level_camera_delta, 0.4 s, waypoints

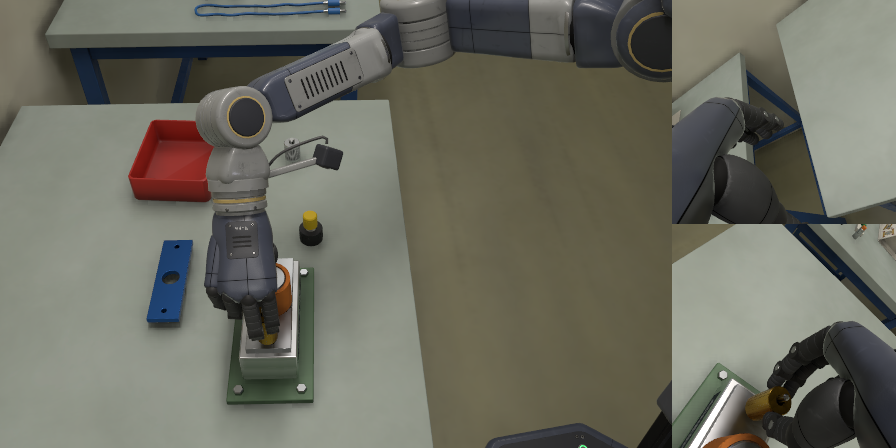R -91 640 476, 0 100 0, 8 0 -100, 16, tips 14 28 124, 24 59 125, 7 59 125, -10 43 56, -22 42 51. L 115 484 78, 0 100 0, 98 0 18, 96, tips 15 12 123, 21 -106 124, 4 -106 125, -13 -107 122, -28 -104 102. Base. Camera 760, -1 71 70, 100 1 0

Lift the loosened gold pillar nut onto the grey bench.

R500494500500500500485t501517495i498492497m499489495r500500500l500500500 L500500500 B500500500
